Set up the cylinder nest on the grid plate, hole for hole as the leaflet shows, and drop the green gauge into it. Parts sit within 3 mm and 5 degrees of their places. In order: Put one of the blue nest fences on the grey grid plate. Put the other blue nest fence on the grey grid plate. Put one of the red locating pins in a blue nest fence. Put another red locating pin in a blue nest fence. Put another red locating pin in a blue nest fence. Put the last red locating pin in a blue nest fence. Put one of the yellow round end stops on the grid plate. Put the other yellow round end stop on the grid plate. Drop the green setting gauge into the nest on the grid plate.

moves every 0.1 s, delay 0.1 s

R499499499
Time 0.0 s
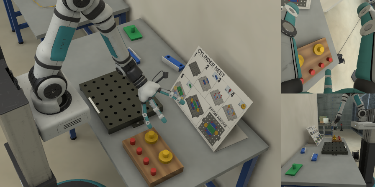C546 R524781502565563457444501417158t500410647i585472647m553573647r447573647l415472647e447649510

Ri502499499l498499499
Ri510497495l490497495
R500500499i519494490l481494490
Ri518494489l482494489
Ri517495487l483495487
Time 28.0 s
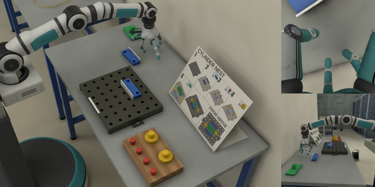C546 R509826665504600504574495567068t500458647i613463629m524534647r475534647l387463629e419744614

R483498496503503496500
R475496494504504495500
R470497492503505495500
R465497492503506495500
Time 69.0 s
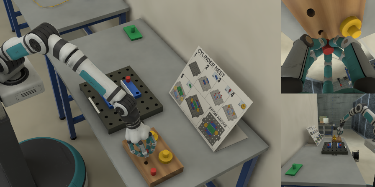C546 R503813478532593481567464436020t500482646i516495646m510514646r489514646l483495647e404714536

R494490548500493501500
R494495551500492501500
R494497551500492501500
R494498551501492501500
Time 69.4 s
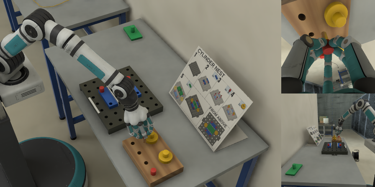C546 R501809498532593484575465444020t500482646i516495646m510514646r489514646l483495647e399705546

R494498551501491501500
R494499551501491501500
R494499552501492501500
R493499552501492501500i480505488r512484488l522506487
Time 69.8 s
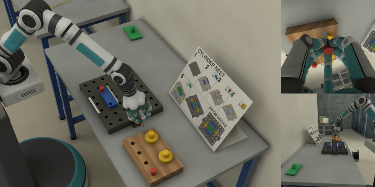C546 R499809520533594489582466453020t500482646i516495646m510514646r489514646l483495647e395699554

R493499551500492501500
R494499550500492501500
R494500551501492501500
R494500551501491501500
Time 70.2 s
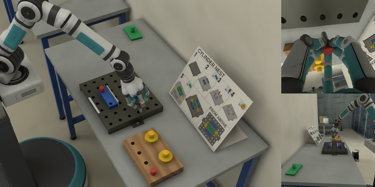C546 R496809543533594493587467464019t500482647i516495646m511514646r490514646l483494647e392695563

R494500551501491501500
R494499550501492501500
R494499547501492501500
R495500537501494501500
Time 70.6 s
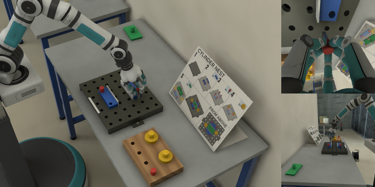C546 R494809565532595497591469474019t500482647i516495646m511514646r490514646l483494647e390693570

R496499525501496500500m487485488l522505486
R498499512
R499499503501499500500
hold
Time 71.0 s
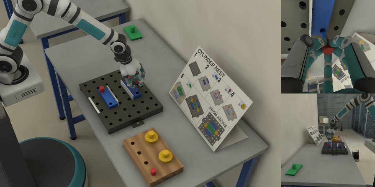C546 R493810574532595500593469479019t500482647i516495646m510514646r490514646l483494647e389692573

hold
R499503500
R499507500499500501500
R499508500
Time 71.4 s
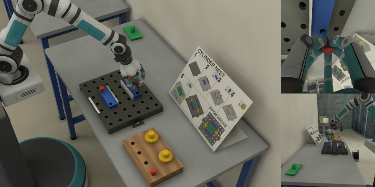C546 R493811574531595500593470479019t500482647i516495646m510514646r490514646l483494647e389693573

R499507500
R499509499
R499511499
R499510499
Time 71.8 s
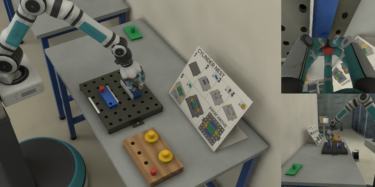C546 R493815574530595499593470479019t500482647i516495646m510514646r490514646l483494647e391694573

R499508500
R499509500
R499510499
R499508499
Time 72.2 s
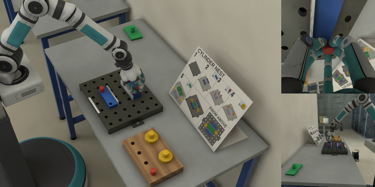C546 R493820574530595499593470479019t500482647i516495646m510514646r490514646l483494647e394696573

R499505500
R499502500
hold
Rt500515491m487486489
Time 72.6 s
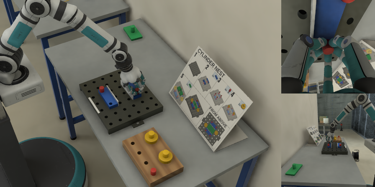C546 R493822574530595499593470479019t500482647i516495646m510514646r490514646l483494647e395697573

hold
Rt500512494i485504492m490489493r509488492l517504490
Rt500504498i495501498m497496498r503496498l506501497
Rt500499500i501500500m500500499r499500500l499500500
Rm500500499
Rm500500499r500500499
Rt500499500i500500499m500501500r500501500l500500499
Rt500497500i502499500m501502500r499502500l498499500
Rt500494500i507497500m503505500r497505500l494498500
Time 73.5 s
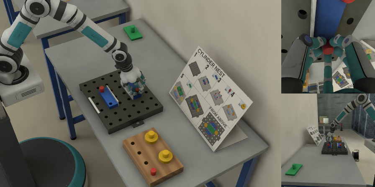C546 R493822574530595499593470479024t500479647i518494647m512516646r488516646l481494647e395697573

Rt500496500
Rt500497500i504499500m502503500r498503500l497499500
hold
R499493499
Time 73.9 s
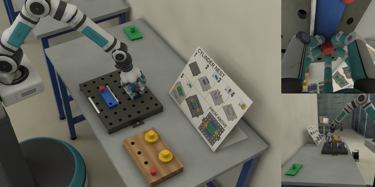C546 R493822574530595499593470479034t500475647i524492647m515520646r485520646l477493647e395697573

R499486498
R500478491500503499500
R502474482500506499500
R504479466501510499500t500501500
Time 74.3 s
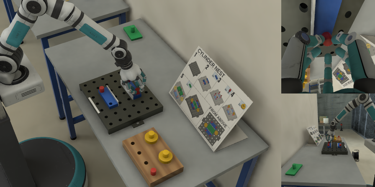C546 R493815572531595498592469477035t500474647i524492647m515520646r485520646l476492647e392695573

R506488453502514499500
R508495446503516498500
R508497445502516498500
R507498446502516498500
